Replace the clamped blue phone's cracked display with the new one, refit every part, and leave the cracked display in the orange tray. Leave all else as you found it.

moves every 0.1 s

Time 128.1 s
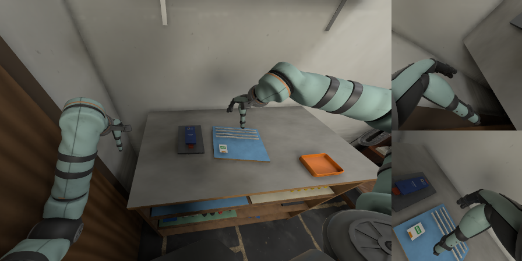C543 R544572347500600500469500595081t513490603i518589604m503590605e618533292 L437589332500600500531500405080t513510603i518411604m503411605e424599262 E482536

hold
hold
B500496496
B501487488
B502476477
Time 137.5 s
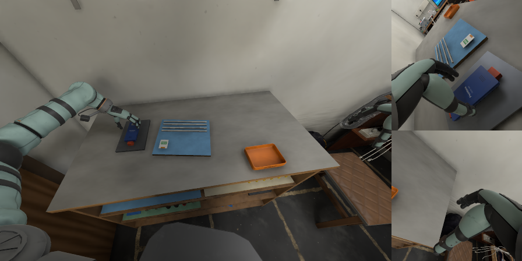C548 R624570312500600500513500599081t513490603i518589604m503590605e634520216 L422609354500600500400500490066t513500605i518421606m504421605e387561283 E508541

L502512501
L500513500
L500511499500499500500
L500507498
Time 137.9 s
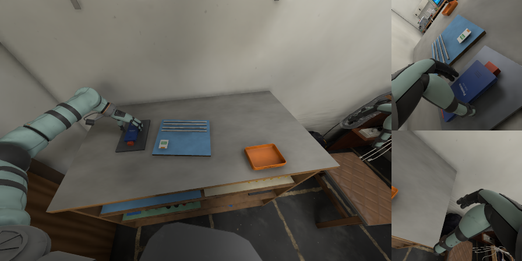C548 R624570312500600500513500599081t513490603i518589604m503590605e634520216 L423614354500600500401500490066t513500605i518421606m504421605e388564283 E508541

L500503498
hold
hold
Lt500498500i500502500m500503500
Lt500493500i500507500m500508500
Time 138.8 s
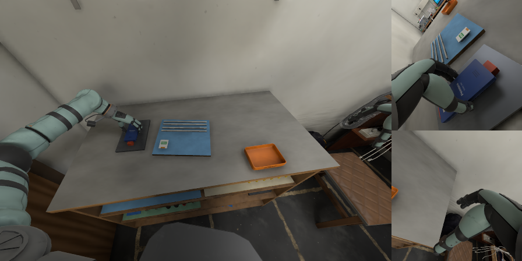C548 R624570312500600500513500599081t513490603i518589604m503590605e634520216 L423616354500600500401500490049t513493605i518431606m503431606e388565283 E508541

Lt501476496i499513498m500507498
Lt503461489i499523495m500512496
Lt504458487i499526494m500515496
L500497500500500503500t504457485i500529492m500518495
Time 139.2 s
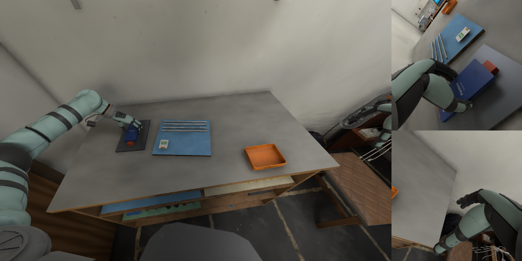C548 R624570312500600500514500599081t513490603i518589604m503590605e634520216 L423616354500600500401500490046t513490605i517431605m503431605e388565283 E508541

L501496500500500506500
L501496499500500507500
L501495499500500507500
L501494499499500506500
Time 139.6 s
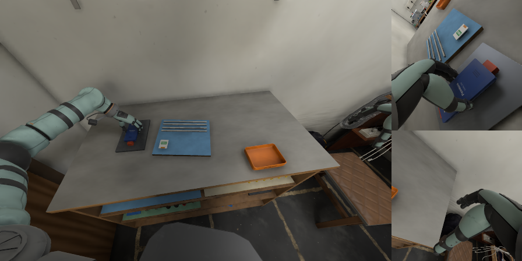C548 R624570312500600500513500599081t513490603i518589604m503590605e634520216 L423615354491600500401491490046t513491605i519432605m503432605e388563284 E508541

R500498498 L501494499499500505500
L500495499500500499500
L499494499501500494500
L498494499501500492500
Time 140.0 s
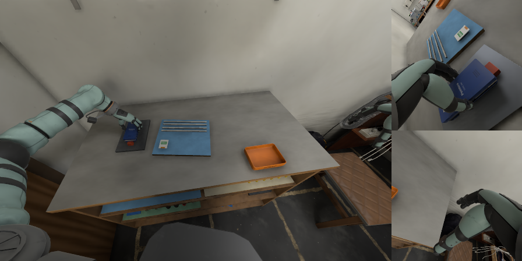C548 R624570312500600500514500599081t513490603i518589604m503590605e634520216 L423613354492600500401492490046t513491605i519432605m503432605e388562284 E508541

L497495498500500491500
L498496499
hold
L501498499
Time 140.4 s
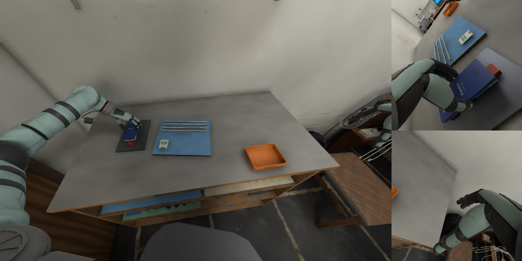C548 R624570312500600500514500599081t513490603i518589604m503590605e634520216 L423612354500600500401500490046t513491605i519432605m503432605e388563284 E508541

L501498499501500500500
hold
hold
L499491498t503459486i498526493m501516496
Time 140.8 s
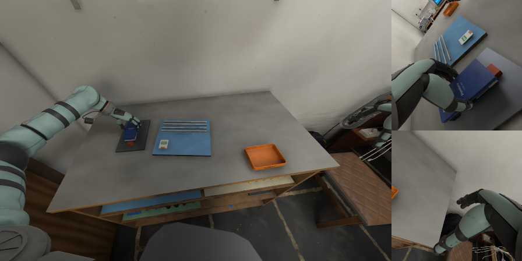C548 R624570312500600500513500599081t513490603i518589604m503590605e634520216 L423612354500600500401500490046t513491605i519432605m503432605e387563283 E508541

L502484498t502467491i498521496m501513498
L516484494500501500500t501474495i499516498m501510499
L532488489500502500500t501479497i500513499m500509499
L541493486500502500500t500482497i500511499m500508498e502498504
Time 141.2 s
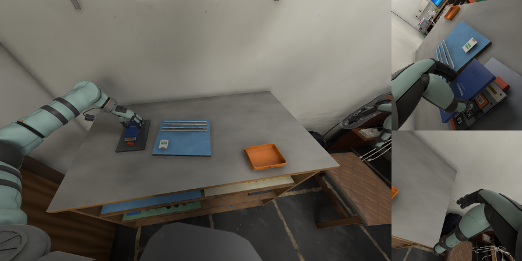C548 R624570312500600500514500599081t513490603i518589604m503590605e634520216 L430606352500600500400500491047t513491605i518431605m504431606e387561283 E508541

L545497485499502500500t500484498i499510499m500508499e504500505
L547499485499503500500t500486498i499509499m500507499e507503508
L547499485500503499500t500487499i500508499m500506499
L546498484500503499500t500488499i500507500
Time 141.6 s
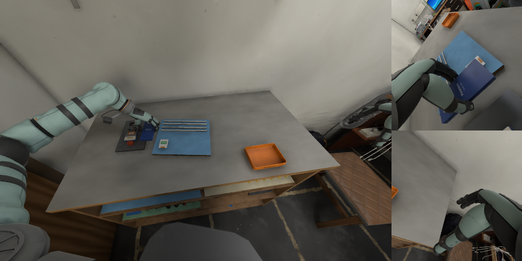C548 R624570312500600500514500599081t513490603i518589604m503590605e634520216 L451605346499600500400499495048t513492604i517432605m504431606e389561286 E508541

L546498484
L546498485500502500500t500488499i500506499m500505499
L546498485500503500500t500489499i500506499
L546500485500503500500
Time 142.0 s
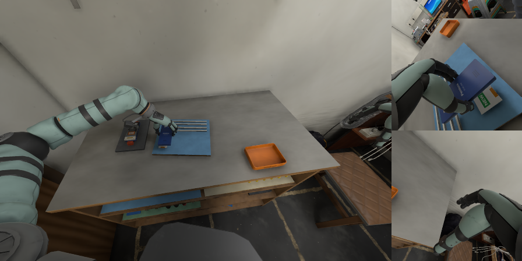C548 R624570312500600500514500599081t513490603i518589604m503590605e634520216 L472605340499600500400499499048t513492604i517432605m503431606e396563292 E508541

L542503486500503499500
L531512489
L518520493i500505500
L507519496500500500500
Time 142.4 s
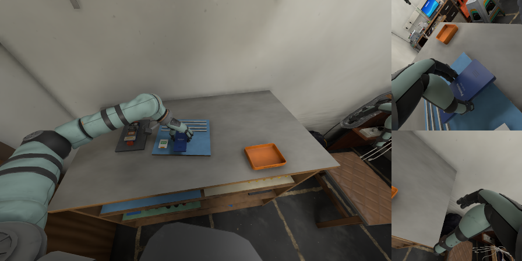C548 R624570312500600500514500599081t513490603i518589604m503590605e633520216 L486611335499600500400499501048t513493604i517432605m503432606e403569297 E508541

L500514498
L499508499
hold
hold
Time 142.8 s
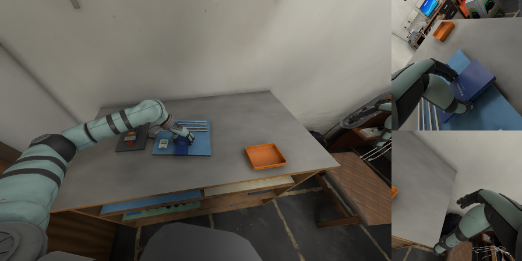C548 R624570312500600500514500599081t513490603i518589604m503590605e634520216 L487615335499600499400499501048t513492604i518431605m503431606e404571296 E508541

hold
hold
hold
L498498500
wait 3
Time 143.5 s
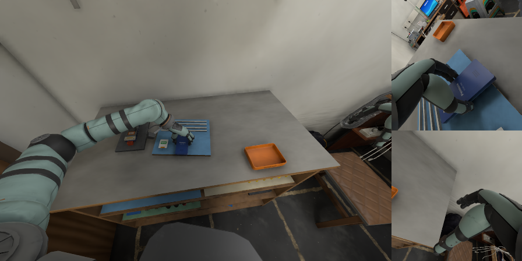C548 R624570312500600500513500599081t513490603i518589604m503590605e634520216 L486615335499600499400499501048t513492604i518431605m503431606e404571296 E508541

L499499499502501499500
L499500498504501498500
L499502498504501498500t499490499
L499503499504501499500
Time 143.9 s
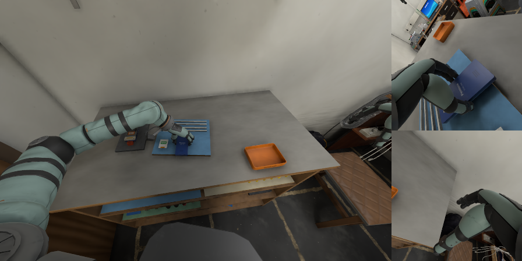C548 R624570312500600500513500599081t513490603i518589604m503590605e634520216 L486616335501600504400501503048t513492604i518431605m503431606e403572295 E508541

L500504499
L500504499t500492500i500504500m500504499
L500502499t500497500i500501500m500501500
L499500499t500501500i500499500m500499500
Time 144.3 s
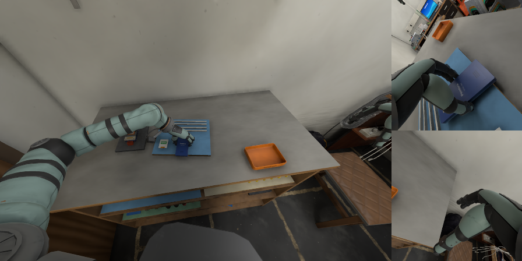C548 R624570312500600500514500599081t513490603i518589604m503590605e634520216 L487618335501600506400501503049t512493604i518432605m503431605e403573295 E508541

Li500498500m500498500
Lt500501500i500497500m500498500
Lt500502500i500497500m500497500
Lt501506500i500493500m500494500
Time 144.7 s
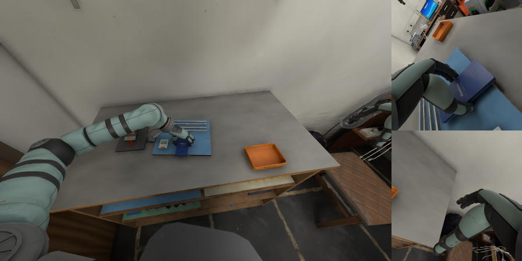C548 R624570312500600500514500599081t513490603i518589604m503590605e634520216 L486618335501600506400501503053t512495604i517430605m503429606e403573295 E508541

Lt501508500i500489500m500492500
Lt501508500i500489500m500494500
Lt500503500i500492499
Lt500499500i500500499m500497500
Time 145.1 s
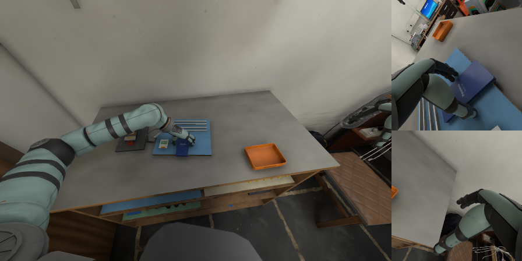C548 R624570312500600500513500599081t513490603i518589604m503590605e634520216 L486618335501600506400501503070t513503604i517418605m503423605e403573294 E508541

L499495499t500497500i500502500
L499491499t500496501i500503501m500499500
L500489499t500499500
L500490499i500502500
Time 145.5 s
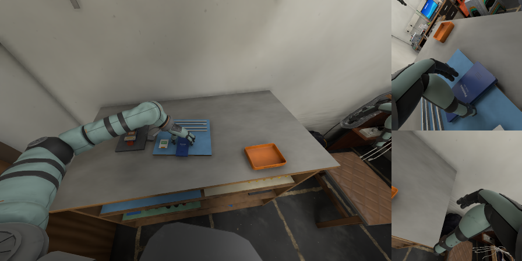C548 R624570312500600500513500599081t513490603i518589604m503590605e634520216 L486615335501600506400501503066t513500605i517420606m503421605e403572295 E508541

L499493499
hold
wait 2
Li500499500m500501500
Lt500502500i499496500m500512498
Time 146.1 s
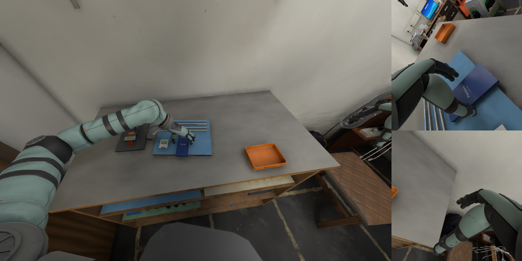C548 R624570312500600500514500599081t513490603i518589604m503590605e634520216 L486614335501600506400501503066t513500604i517422605m503421605e402571295 E508541

Lt500506500i498495500m501532484
Lt500507500i496492499m501537468
Lt500507499i496496499m501526464
Lt500505499i498497499m501511477
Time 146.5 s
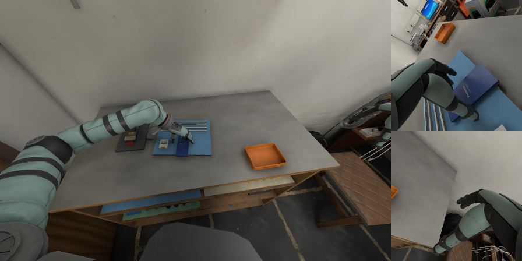C548 R624570312500600500513500599081t513490603i518589604m503590605e634520216 L486614335501600506400501503058t513507604i514413605m504460576e402571295 E508541

Li499497499
Li500498499m501501494
Li500499500
L499494499
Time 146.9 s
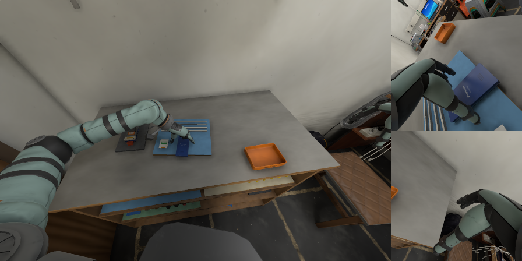C548 R624570312500600500513500599081t513490603i518589604m503590605e634520216 L486614335501600506400501503061t513510603i513411604m505463563e402571295 E508541

L498486500
L489481502500499499500t500495501i500511501
L475480505499498500500t500489501i500512501
L463485508499498500500t500492501i500507501
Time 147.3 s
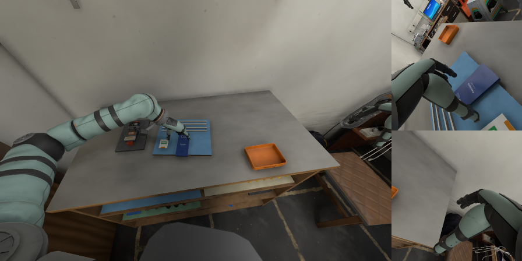C548 R624570312500600500513500599081t513490603i518589604m503590605e633520216 L481607336501600505400501502051t513505604i513420605m506463563e398566294 E508541

L454492510499498500500t500495500i500505500
L449498511498497500500t500495500
L449500512498497501500t500497500i499500500
L450499512499497501500t500494500i500504500m500501499
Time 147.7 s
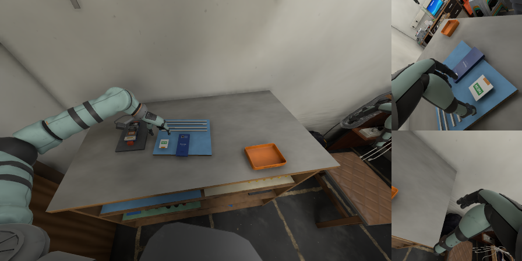C548 R624570312500600500513500599081t513490603i518589604m503590605e634520216 L460605342501600503400501498042t513498605i513424605m506463563e390562286 E508541

L450498511499497501500t500499500i500501500m500501500
L450499511499497501500t500498500i500503500
L450499511499497501500t500501500i500499500
L453500510499498501500
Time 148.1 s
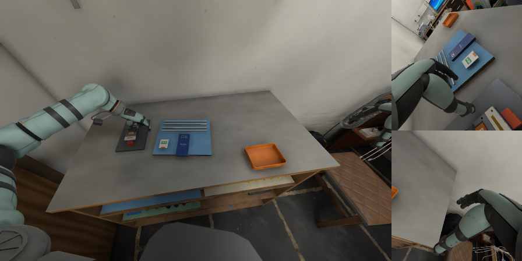C548 R624570312500600500513500599081t513490603i518589604m503590605e634520216 L438605347501600502400501493038t513496605i513426605m506464562e385559281 E508541

L457501509498498501500
L468504507499498501500i500499500
L484510504
L495510501
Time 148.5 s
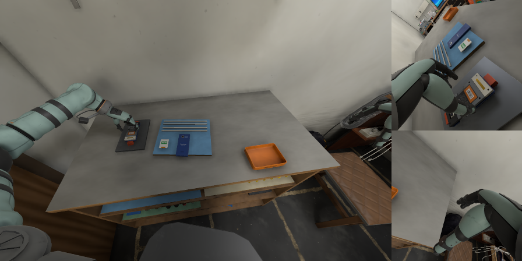C548 R624570312500600500513500599081t513490603i518589604m503590605e634520216 L424608350500600500400500491040t513497605i513425605m506464562e384560280 E508541

hold
hold
hold
hold
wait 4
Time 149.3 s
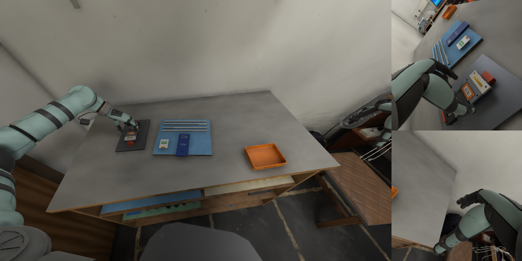C548 R624570312500600500514500599081t513490603i518589604m503590605e634520216 L423609350500600500400500491040t513497605i513425605m506464562e384560280 E508541

L501505498500499499500
L501511498
L501511499
L500508499
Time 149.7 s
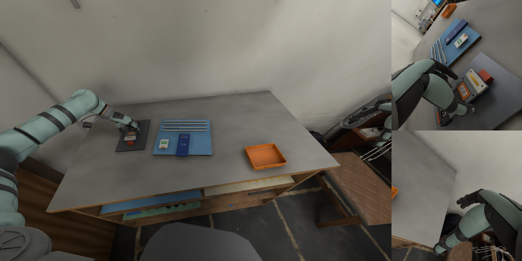C548 R624570312500600500513500599081t513490603i518589604m503590605e634520216 L424613350501600500401501490040t513497605i513425605m506464562e385563280 E508541

L500504499
hold
hold
Lt500498500i500502500
Lt500496500i500505500
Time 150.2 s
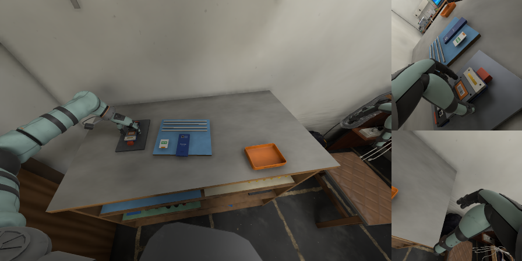C548 R624570312500600500513500599081t513490603i518589604m503590605e634520216 L424615350501600500401501490038t513496605i513426605m506464562e385563280 E508541

Lt500496500
Lt500496500i500505500
Lt500496500i500505500
Li500505500
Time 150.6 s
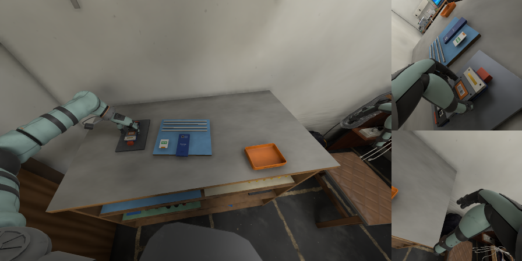C548 R624570312500600500513500599081t513490603i518589604m503590605e634520216 L424615350501600500401501490031t513492605i513433605m506464562e385563280 E508541

Lt500501500i500505500
Lt500495500i500505500
Lt501483498i502516497m500500498
Lt502472494i503526493m500500497
L499499499500500501500t502470493i503528492
L500498499500500503500t502468492i503530491m500500497
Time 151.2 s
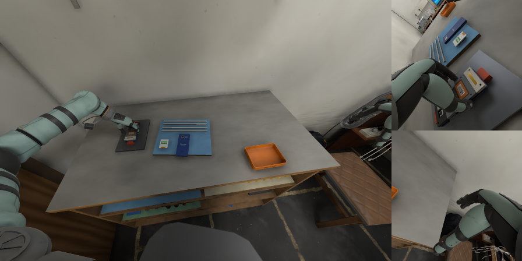C548 R624570312500600500513500599081t513490603i518589604m503590605e634520216 L424615350499600500401499490027t513489604i512435605m506464560e385563280 E508541

L501497499499500505500i504530490m500500497
L501497499499500507500
L501496499500500507500m500500497
L501496499500500506500
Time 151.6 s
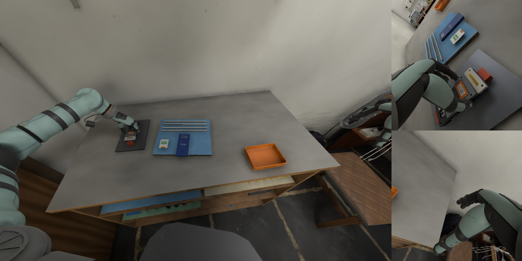C548 R624570312500600500513500599081t513490603i518589604m503590605e634520216 L424614350490600499401490490027t513489605i515435605m506464556e385561281 E508541

L500495498500500504500
L499494498500500499500m500500498
L498494498500500494500
L498494498500500491500
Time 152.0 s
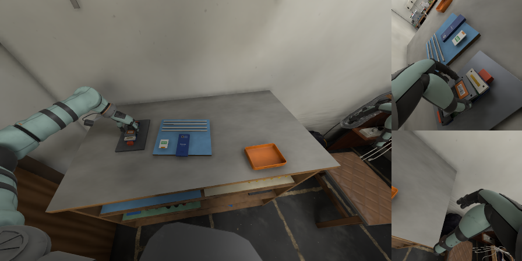C548 R624570312500600500513500599081t513490603i518589604m503590605e634520216 L424612350494600499401494489027t511489605i516435605m506464554e385561281 E508541

L498493498501500491500t505469492m500499499
hold
hold
hold
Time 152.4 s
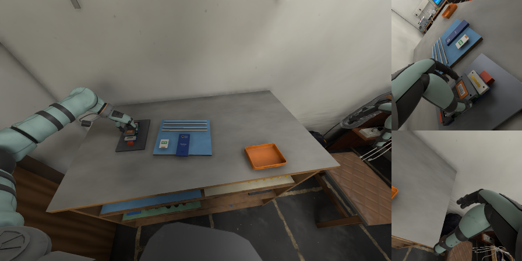C548 R624570312500600500514500599081t513490603i518589604m503590605e634520216 L424611350500600500401500489027t512489605i516435605m506463553e384561280 E508541

L501490500t506471492i500528491
L503483500500499500500t505474494i499525493
L513484503501494500500t504476495i499523494
L524489508501488500500t502478496i501521495e503495505
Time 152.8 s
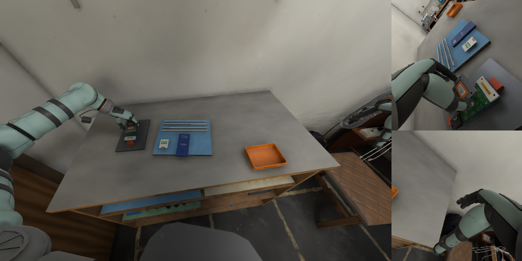C548 R624570312500600500514500599081t513490603i518589604m503590605e634520216 L428606351500600500402500483028t516490605i512435605m506463553e384559280 E508541

L532494511501485500500t500479496i502520496e506497508
L535497512501483500500t499480496i503519496
L536499512501483500500t499481497
L536499512502483500500t498481497i503519496
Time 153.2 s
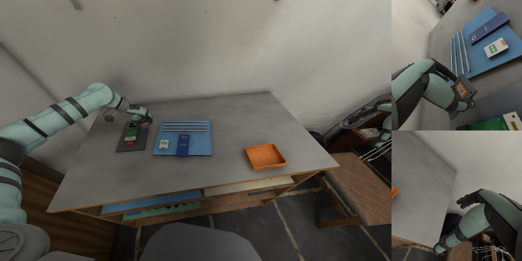C548 R624570313500600500513500599081t513490603i518589604m503590605e634520216 L443606357499600501409499458028t516490605i512435605m506463553e387559284 E508541

L536498512502482500500t498482497i503518496
L536498512501482500500
L536498512501483500500
L535500511502483500500
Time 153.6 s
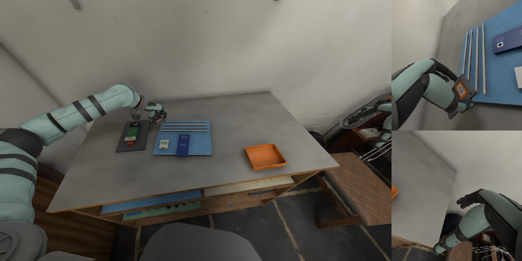C548 R624570312500600500514500599081t513490603i518589604m503590605e634520216 L459606363498600502423500436028t514490604i513435605m506463553e394559291 E508541

L529509509502486500500
L522517507501489500500
L512518503501494500500
L503515500501498500500
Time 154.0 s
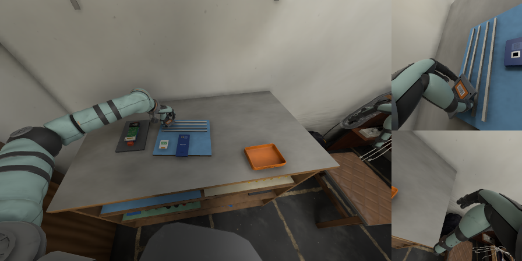C548 R624570312500600500514500599081t513490603i518589604m503590605e634520216 L467613366498600503433500426028t514490604i513435605m506463553e400563296 E508541

L499508499
hold
hold
hold
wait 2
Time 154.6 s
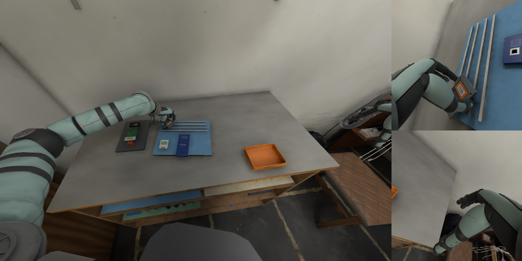C548 R624570312500600500514500599081t513490603i518589604m503590605e634520216 L467614366498600503433501426028t514490604i513435605m506463553e400565296 E508541

Lt499482498i502518497
hold
hold
hold
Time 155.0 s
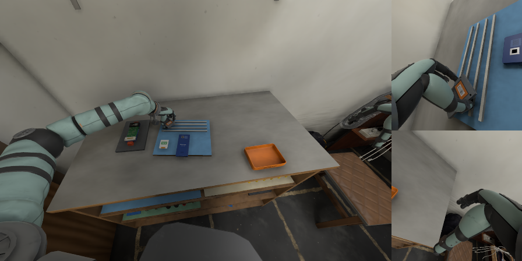C548 R624570312500600500513500599081t513490603i518589604m503590605e634520216 L467614366498600503433501426028t512490605i513435606m506463553e400565296 E508541

hold
L499500498501501501500
L499501497501503501500
L499502497501503502500
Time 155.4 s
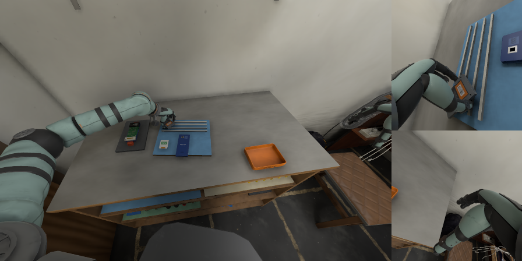C548 R624570312500600500514500599081t513490603i518589604m503590605e634520216 L467615366497600504431501427028t512490605i513435606m506463553e400565296 E508541

L499503497501502502500
L499504498
L499504499t502486498i501513498
Lt500495500i500505500
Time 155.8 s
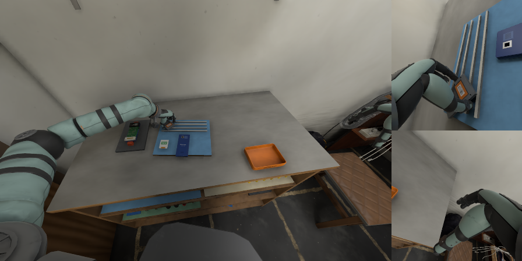C548 R624570312500600500514500599081t513490603i518589604m503590605e634520216 L466617366495600505430500429028t512490605i513435606m506463553e400566295 E508541

Lt500501500i500499500
L500499499i500499500
Lt500502500i501499500
Lt500502500i501498500
Lt500506500i500494500m500500501
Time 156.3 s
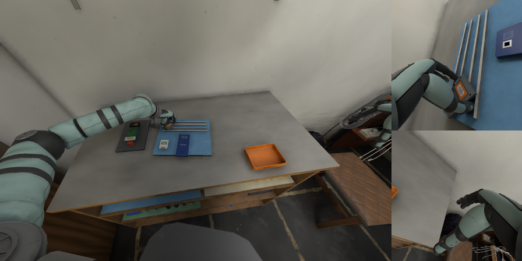C548 R624570312500600500513500599081t513490603i518589604m503590605e634520216 L466617366495600505430500428032t512492605i514432606m506463553e400566295 E508541

Lt500504500i499493500m500501505
Lt500502500i499495500m500500505
Li500499499m500500505
Lt501497500i500503500m500500505
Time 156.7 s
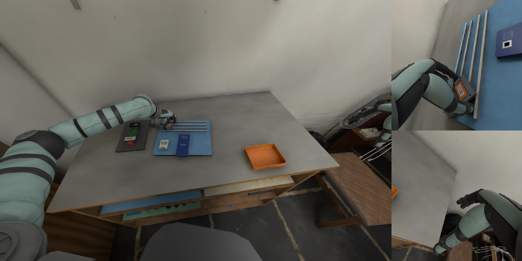C548 R624570312500600500513500599081t513490603i518589604m503590605e634520216 L467617366495600505430500429036t512494605i513427606m506463558e400566295 E508541

Lt501490500i500510500m500500502
L499497499t501501500i500499500m500500503
L499490499
L499482499500501500500t500505499i499494499
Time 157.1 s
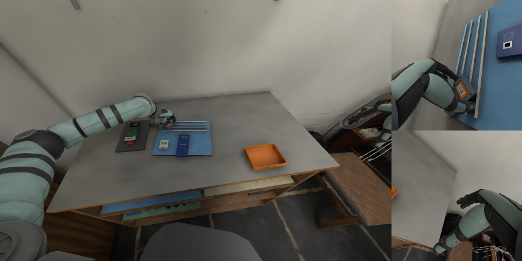C548 R624570312500600500514500599081t513490603i518589604m503590605e634520216 L466616366495600505430500428034t513493605i513429606m506463562e400565295 E508541

L498475498i499498500
L493472495500503500500t500502500i500498500
L480480489499509499500t500502500
L468491482498515499500
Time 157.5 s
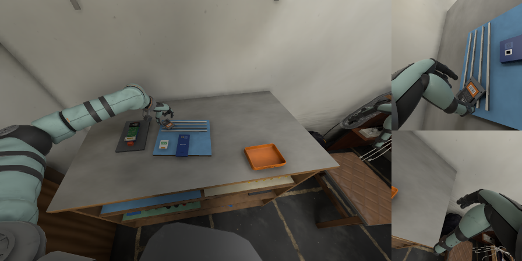C548 R624570312500600500513500599081t513490603i518589604m503590605e633520216 L462606363496600505425500434039t512496604i513426605m506463563e395559293 E508541

L462497479498517499500
L460499479498517499500
L460500479498518499500
L461499478498518499500
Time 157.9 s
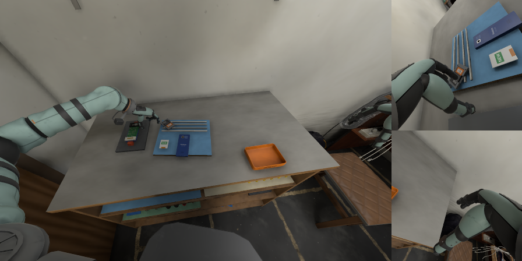C548 R624570312500600500513500599081t513490603i518589604m503590605e634520216 L446606354498600503410500456039t513497604i513425605m506463563e386557283 E508541

L461499478498518499500
L461500479498518499500
L464501481498516499500
L469503483498514500500
